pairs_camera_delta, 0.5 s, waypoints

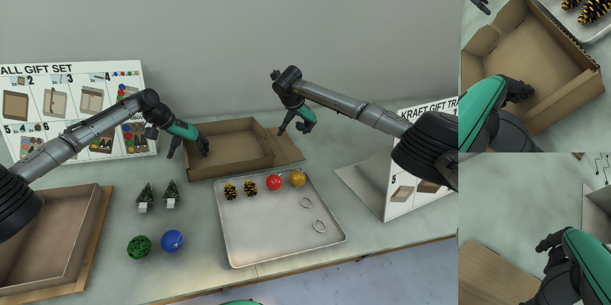R 232 -75 674, -11 71 70, 97 -9 24, 61, tips 15 -6 125, 15 97 126, 6 44 74, -10 40 66, -22 39 59. L -139 7 630, -13 70 70, -97 8 -25, 96, tips 15 12 123, 21 -105 125, 4 -106 126, -12 -107 122, -28 -101 104. Base. Head -14 38. Camera 483, 3 -70 -72

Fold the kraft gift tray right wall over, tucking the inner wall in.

R: position x=-1 y=+9 z=+17 rotation rx=-0.2 ry=+0.0 rz=+0.0 grip=-23 thumb thumb_x=+0 thumb_y=+14 thumb_z=-9 index index_x=+0 index_y=-13 index_z=-11 middle middle_x=+0 middle_y=+0 middle_z=-1 ring ring_x=+0 ring_y=+0 ring_z=+0 little little_x=+0 little_y=-1 little_z=-1 | L: position x=-1 y=+9 z=+9 rotation rx=-1.6 ry=-1.8 rz=+2.0 thumb thumb_x=+0 thumb_y=+0 thumb_z=+0 index index_x=+0 index_y=-1 index_z=+0 middle middle_x=-5 middle_y=-11 middle_z=-2 ring ring_x=+0 ring_y=+0 ring_z=+0 little little_x=-1 little_y=-3 little_z=-2 | base forward=+0 left=+0 turn_left=+0.0
